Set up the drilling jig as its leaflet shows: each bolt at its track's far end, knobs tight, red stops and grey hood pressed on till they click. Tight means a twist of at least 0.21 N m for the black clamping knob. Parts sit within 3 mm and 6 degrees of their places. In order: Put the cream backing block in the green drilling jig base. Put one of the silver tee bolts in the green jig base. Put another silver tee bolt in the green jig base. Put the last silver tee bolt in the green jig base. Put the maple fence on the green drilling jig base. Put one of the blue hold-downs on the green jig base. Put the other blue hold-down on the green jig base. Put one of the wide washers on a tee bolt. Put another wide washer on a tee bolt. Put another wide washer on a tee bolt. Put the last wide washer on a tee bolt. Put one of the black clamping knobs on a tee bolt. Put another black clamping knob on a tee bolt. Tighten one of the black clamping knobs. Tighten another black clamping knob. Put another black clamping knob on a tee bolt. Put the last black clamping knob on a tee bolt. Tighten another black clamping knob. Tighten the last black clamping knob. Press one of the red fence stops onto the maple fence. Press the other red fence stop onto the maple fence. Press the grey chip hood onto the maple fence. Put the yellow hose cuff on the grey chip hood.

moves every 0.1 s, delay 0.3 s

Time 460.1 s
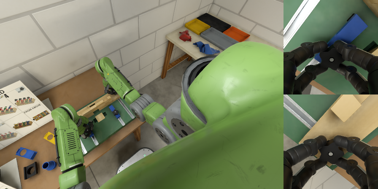C560 R449683365500600498402501520008t519487645i518511645m482513646r482486646e500625310 L418684300502600499526500597008t520511646i518487645m482489645r482513646e448621228

R501499501500554500500 L500498500501553500500
R500499501500553500500 L501498501501553500500
R501499500501537500500 L501498501501553500500
L501498500501552500500
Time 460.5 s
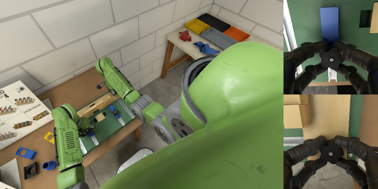C560 R448683366499600499445500584008t519487645i518511645m482513646r482486646e501626310 L419684300501600497586500551008t520511646i518487645m482489645r482513646e448617228

R501499500501503500500 L500498500501536500500
L500498500500515500500
hold
hold
